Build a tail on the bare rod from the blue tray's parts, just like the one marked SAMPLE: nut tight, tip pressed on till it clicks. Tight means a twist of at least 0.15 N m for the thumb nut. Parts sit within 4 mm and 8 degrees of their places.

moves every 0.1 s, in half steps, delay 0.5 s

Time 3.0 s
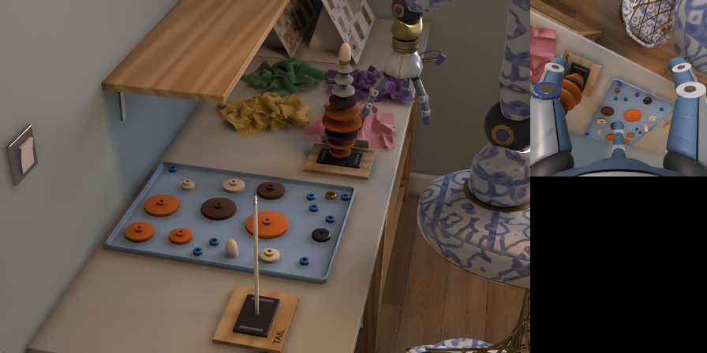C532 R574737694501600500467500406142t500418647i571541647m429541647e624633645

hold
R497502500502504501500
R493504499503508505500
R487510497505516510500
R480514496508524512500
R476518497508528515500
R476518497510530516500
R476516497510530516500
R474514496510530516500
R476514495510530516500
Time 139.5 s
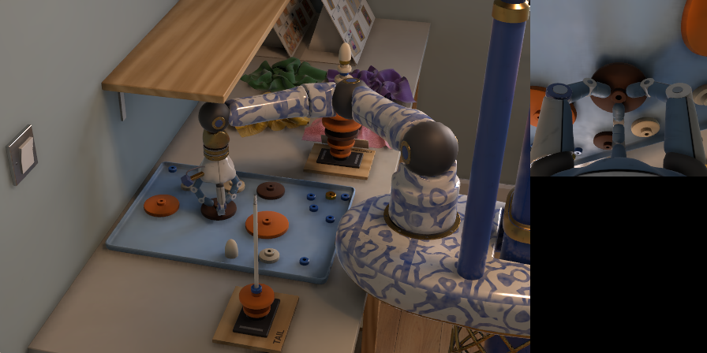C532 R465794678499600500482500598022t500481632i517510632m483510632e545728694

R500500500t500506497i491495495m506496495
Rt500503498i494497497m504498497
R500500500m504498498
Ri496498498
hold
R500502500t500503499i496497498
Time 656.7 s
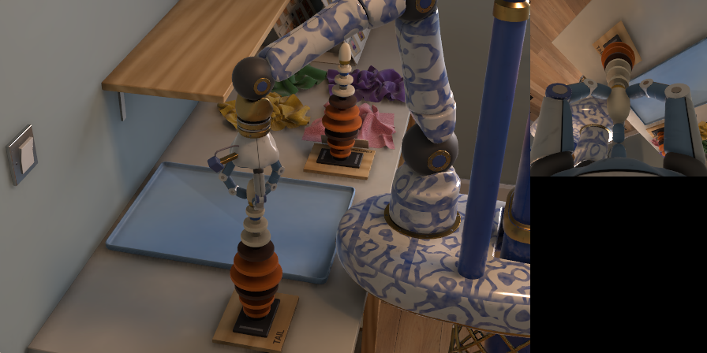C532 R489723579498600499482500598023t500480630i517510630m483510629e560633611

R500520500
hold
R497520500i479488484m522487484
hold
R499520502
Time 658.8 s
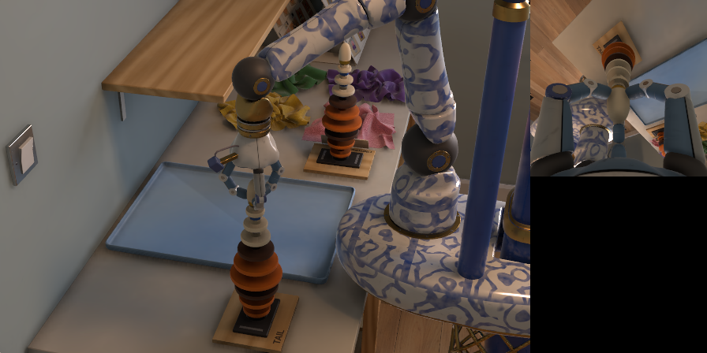C532 R489723579498600499481501598023t500481630i516510630m483510630e560634611

hold
hold
hold
R498496499
hold
hold
hold
R500500500
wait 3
Rt500511494i485491490m516491489
Rt500503499i496497498m505497498
Rt500499500i500500501m500500501
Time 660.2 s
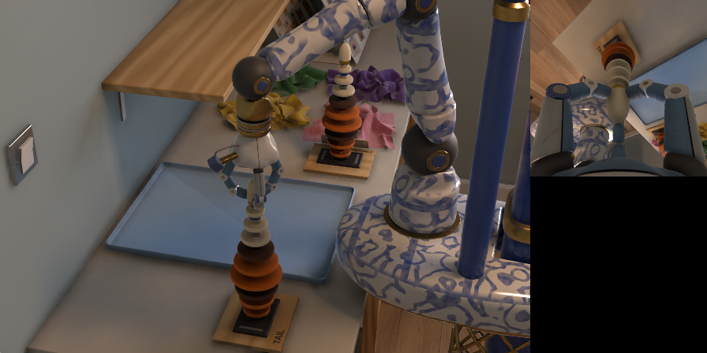C532 R489723579498600499481501598023t500481631i516510630m483510631e561633611

Rt500499500i501500500m499500500
Rt500498499i501501499m499501499
Rt500498499i501501499m499501499
Rt500493501i506504500m495503500
Rt500491501i510505501m491505501
hold
Rt500496501i505502501m496502501
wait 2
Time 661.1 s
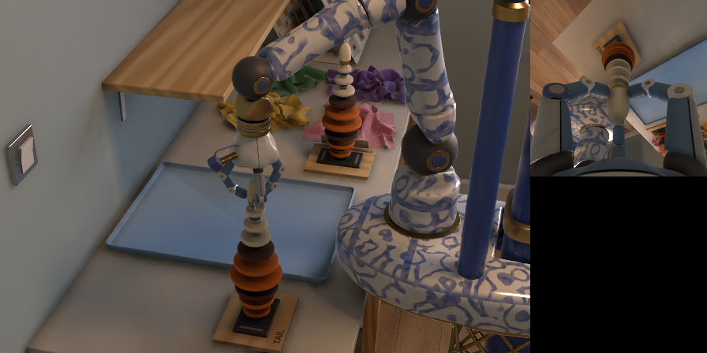C532 R489723579498600499481501598029t500477631i518511631m480512631e561633611

R500482500t500497503i504502505m496502505
R500462500t500493509i508505512m492505512
R502438501t500486513i512507513m488507513
R500422500501500498500t500483510i515509509m486509509
R491422498t500481505i515509504m485509504
R478432492t500485501i512507501m488507501
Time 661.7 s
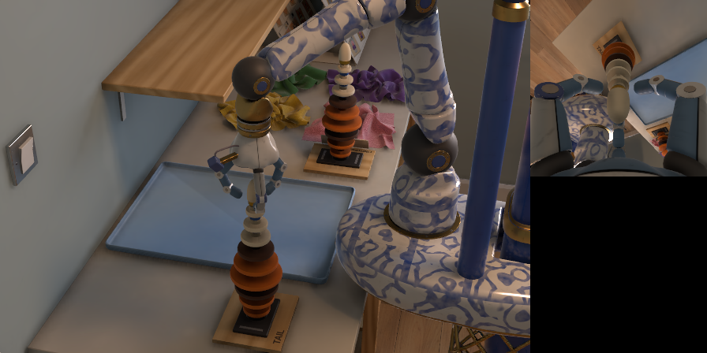C532 R489723579498600499481501598047t500468633i527516632m472516632e561633611

R455450482t500491500
R433468473
R421478468
R421480468
R423480467
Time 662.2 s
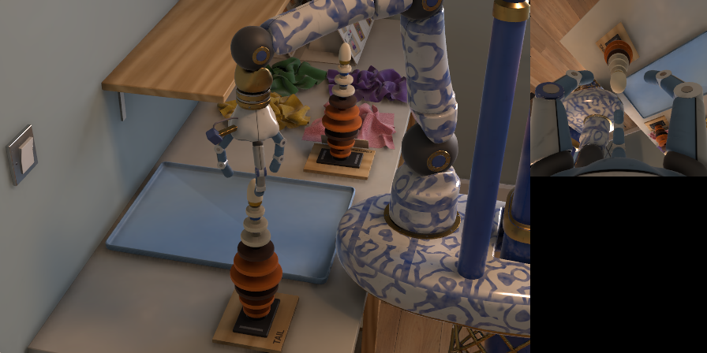C532 R489707579498600499482500598086t500449647i544526646m456526647e563633611

R426482467
R439486473
R456492480
R477496490
hold
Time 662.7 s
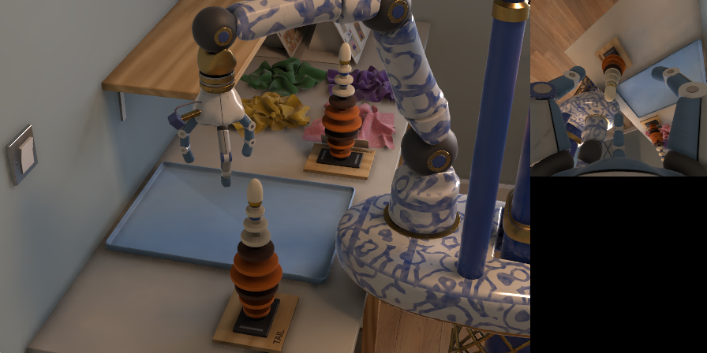C532 R471697572499600500482500598103t500440647i551530646m448530647e542640605

hold
hold
hold
hold
hold
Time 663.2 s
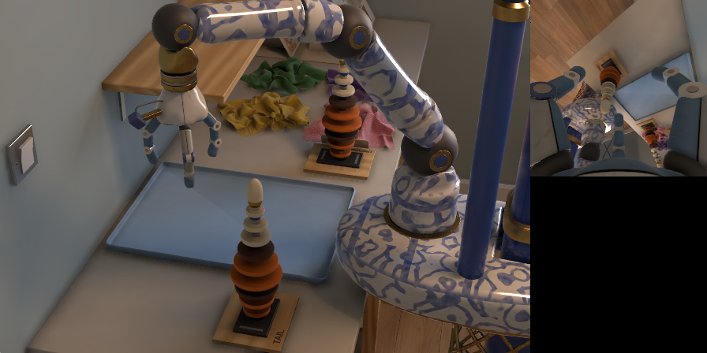C532 R459694567499600500482500598103t500440647i551530646m448530647e531647601

hold
hold
R500500500
hold
hold
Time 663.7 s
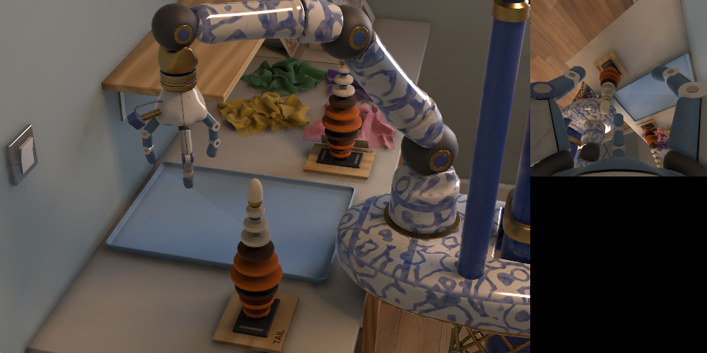C532 R459694567499600500481500598103t500440647i551530646m448530647e531647601

hold
hold
hold
hold
hold
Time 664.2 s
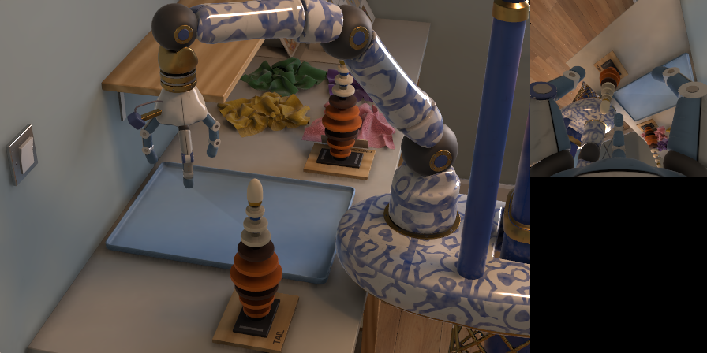C532 R459694567499600500481500598103t500440647i551530646m448530647e531647601

done
